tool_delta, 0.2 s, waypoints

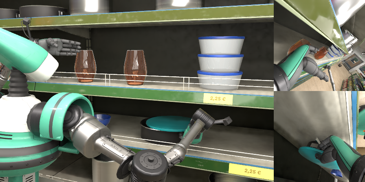R 229 351 1108, -9 -4 99, 0 100 4, 9, tips 16 35 124, 21 59 126, 4 58 126, -13 57 122, -28 55 109. L -296 -5 1154, 79 12 -60, -61 3 -79, 96, tips 15 12 123, 21 -106 124, 4 -106 125, -13 -107 122, -28 -104 102. Camera 424, 0 17 99, 100 0 0

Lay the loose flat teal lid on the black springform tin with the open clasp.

R500499500501500501514t500491500i500508500m500509500r501510499l500513500 L500500500
